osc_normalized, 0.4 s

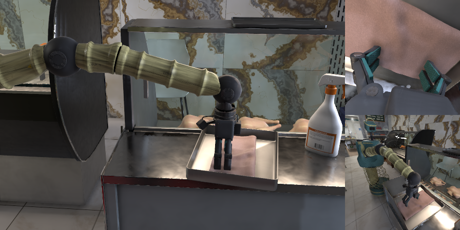R 803 -864 895, 0 0 -100, -73 -68 0, 106. Camera -2 -1589 1493, 59 71 -39, 77 -64 0

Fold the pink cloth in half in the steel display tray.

[0.005, 0.001, 0.118, 0.000, 0.000, 0.000, -0.89]
